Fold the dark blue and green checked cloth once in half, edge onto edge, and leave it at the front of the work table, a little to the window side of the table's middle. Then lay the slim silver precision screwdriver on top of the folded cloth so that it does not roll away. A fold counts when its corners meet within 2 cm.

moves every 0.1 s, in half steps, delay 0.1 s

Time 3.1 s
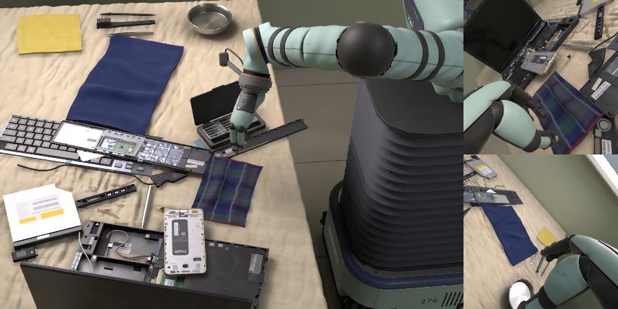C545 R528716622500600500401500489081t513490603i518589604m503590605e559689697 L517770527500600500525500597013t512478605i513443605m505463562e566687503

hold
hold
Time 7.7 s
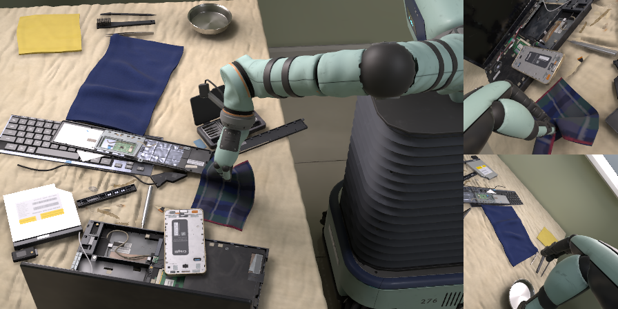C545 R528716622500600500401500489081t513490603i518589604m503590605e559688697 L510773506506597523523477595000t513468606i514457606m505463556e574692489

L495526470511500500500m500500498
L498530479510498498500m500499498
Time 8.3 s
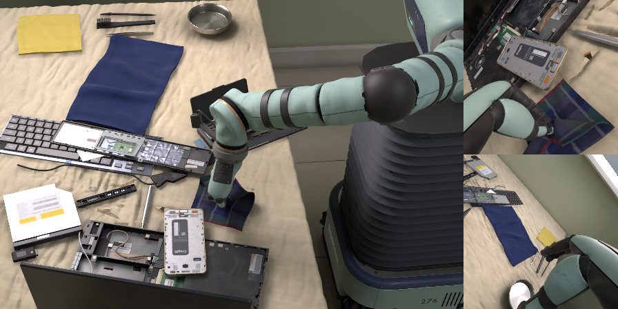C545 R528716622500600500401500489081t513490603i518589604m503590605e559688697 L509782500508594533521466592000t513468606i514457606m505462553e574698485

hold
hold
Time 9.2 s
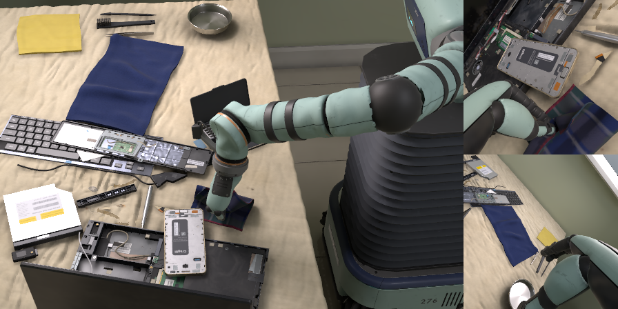C545 R528716622500600500401500489081t513490603i518589604m503590605e559688697 L509783493510594533527465590000t513468606i514457606m505462553e577700482

Lt500508499i499487500
Lt500510499m500500505
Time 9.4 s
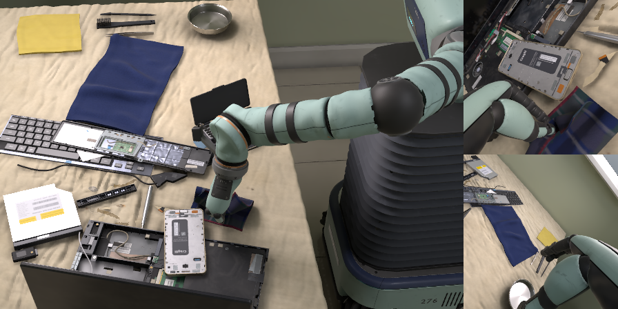C545 R528716622500600500401500489081t513490603i518589604m503590605e559688697 L508783492510594533527465590000t513468605i514455605m505463557e577700482

Li499490500m500500502
Lt500504500i499496500m500500502
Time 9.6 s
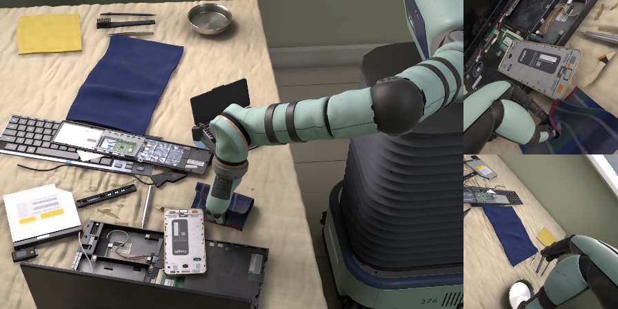C545 R528716622500600500401500489081t513490603i518589604m503590605e559688697 L508783492510594533527465590008t513475604i513446605m505463560e577700482

Lm500500502
L503496500i500501500
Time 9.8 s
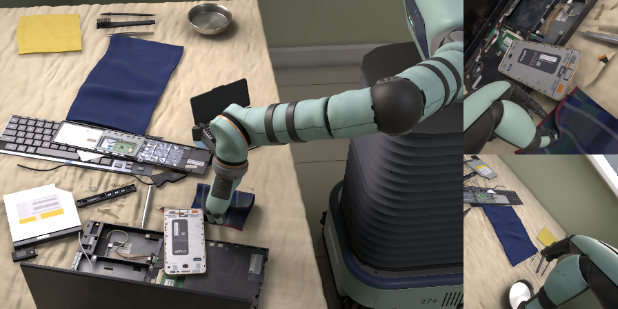C545 R528716622500600500401500489081t513490603i518589604m503590605e559688697 L508783492510594533527465590011t513477604i513444605m505463560e577700482

L501496499i500501500
L501496496m500500501
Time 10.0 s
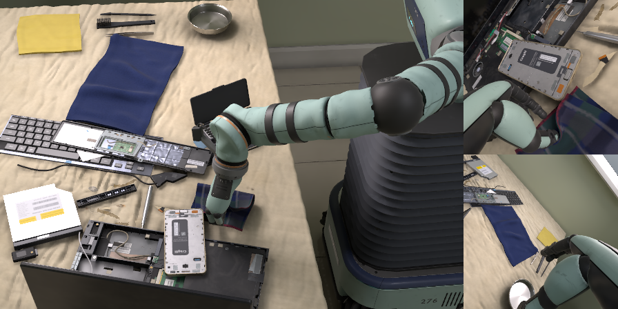C545 R528716622500600500401500489081t513490603i518589604m503590605e559688697 L508782492510594533527465590011t513477604i513444605m505463562e577700482

L500496492
L498494487497500500500
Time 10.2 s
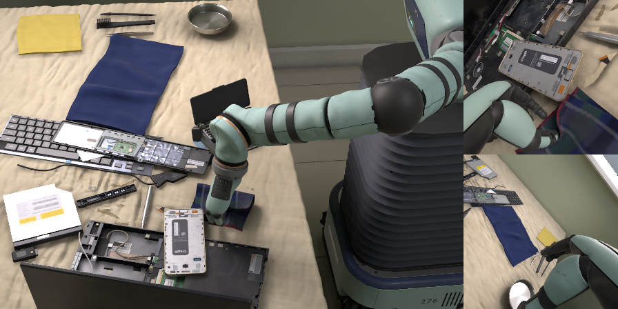C545 R528716622500600500401500489081t513490603i518589604m503590605e559688697 L508782491510594533527465590011t513477604i513444605m505463562e577701482

L497482483487500505500
L497472486476500508500
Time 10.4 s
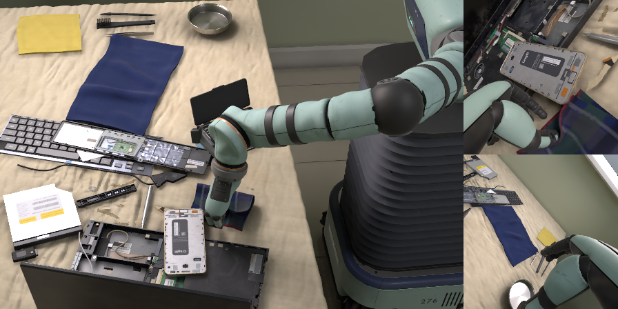C545 R528716622500600500401500489081t513490603i518589604m503590605e559688697 L508782490510594533527466590011t513477604i513445605m505463562e577701482

L502478504471500508500
L505488527468500508500e479496519
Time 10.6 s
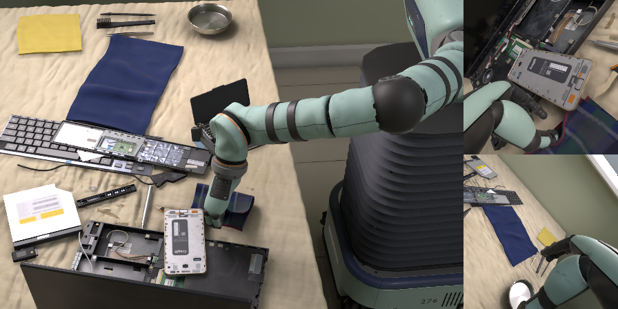C545 R528716622500600500401500489081t513490603i518589604m503590605e559688697 L507780488507597524528475593011t513477604i513445605m505463562e578699482

L507498545469500509500
L509510555472500509500
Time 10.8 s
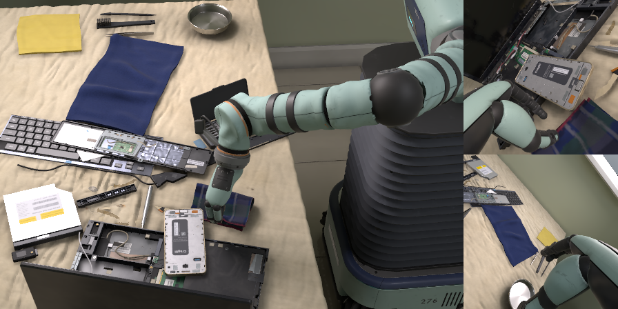C545 R528716622500600500401500489081t513490603i518589604m503590605e559689697 L508779490504599512529487595011t513477604i513445605m505463562e576698484

L508516541482500505500
L506520522490500502500
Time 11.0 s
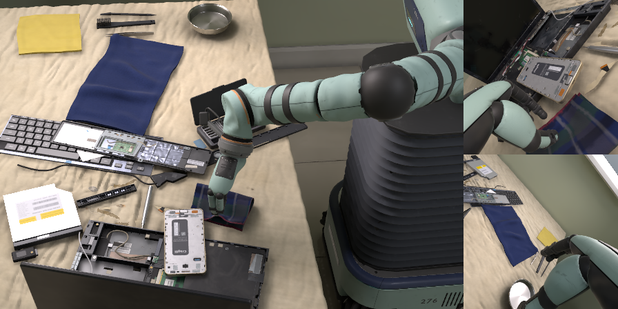C545 R528716622501600500401501489081t513490603i518589604m503590605e559689697 L508780496500600502529499596011t513477604i513445605m505463562e573697488

L506524508
L506522503
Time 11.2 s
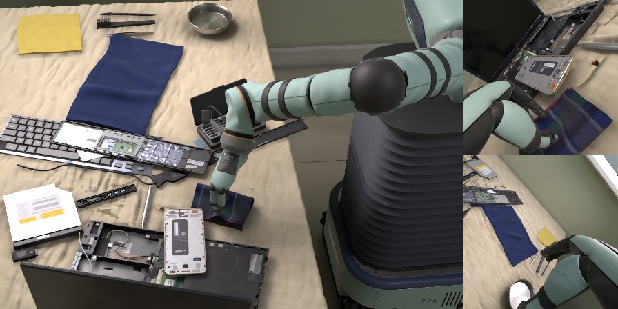C545 R528716622500600500401500489081t513490603i518589604m503590605e559689697 L509783498499600497529503596011t513477604i513445605m505463562e570698490

L516512507
L529502510
